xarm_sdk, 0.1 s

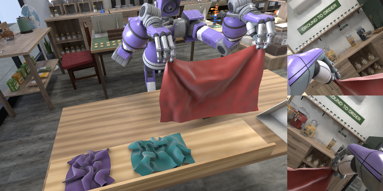R 706 -175 412, 50 0 -86, 86 0 50, 0, tips 19 60 120, 27 62 125, 6 47 123, -12 47 119. L 712 170 417, 51 -1 -86, -86 0 -51, 0, tips 8 -49 122, 21 -44 123, 4 -55 127, -12 -47 122. Base. Camera 1253 -334 658, -82 10 -57, 17 98 -7
right.set_servo_cartesian([705.9, -174.5, 412.1, 149.8, 0.3, 90.1])
right.set_gripper_position(0)
right.move_thumb(19.1, 59.7, 119.5)
right.move_index(26.9, 62.2, 125.0)
right.move_middle(6.5, 46.5, 122.8)
right.move_ring(-11.6, 47.3, 118.9)
left.set_servo_cartesian([711.9, 170.0, 416.8, -149.4, -0.2, -90.4])
left.set_gripper_position(0)
left.move_thumb(8.4, -49.2, 121.7)
left.move_index(20.7, -43.9, 123.3)
left.move_middle(3.6, -54.6, 126.9)
left.move_ring(-12.3, -47.0, 121.7)
base.move(0.0, 0.0, 0.0)

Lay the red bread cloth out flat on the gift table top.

right.set_servo_cartesian([705.9, -174.4, 412.1, 149.8, 0.2, 90.1])
right.set_gripper_position(5)
right.move_thumb(20.8, 85.8, 101.1)
right.move_index(19.9, 39.2, 115.0)
right.move_middle(5.4, 39.5, 119.1)
right.move_ring(-11.1, 46.3, 118.9)
left.set_servo_cartesian([711.9, 170.2, 416.8, -149.4, -0.2, -90.3])
left.move_thumb(20.5, -84.1, 98.8)
left.move_index(18.3, -23.2, 111.2)
left.move_middle(5.1, -37.7, 117.6)
left.move_ring(-12.3, -47.5, 121.7)
base.move(-5.8, -26.6, 0.3)
